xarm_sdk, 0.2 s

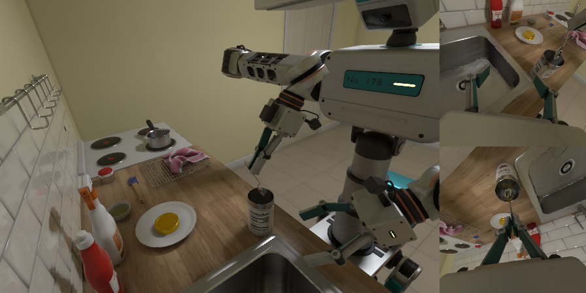R 557 -61 1141, 46 -16 -88, 34 94 0, 8. L 558 121 1049, 58 -59 -55, -71 -70 0, 112. Camera 878 326 1457, -44 -78 -44, -85 52 -8
right.set_servo_cartesian([557.3, -60.9, 1140.9, 179.8, 28.9, 160.1])
right.set_gripper_position(45)
left.set_servo_cartesian([558.2, 121.1, 1048.6, 179.6, -56.3, -44.9])
left.set_gripper_position(660)

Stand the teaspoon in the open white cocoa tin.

right.set_servo_cartesian([552.9, -60.4, 1100.9, 179.7, 28.9, 160.2])
left.set_servo_cartesian([558.2, 121.2, 1048.8, 179.6, -56.3, -44.9])
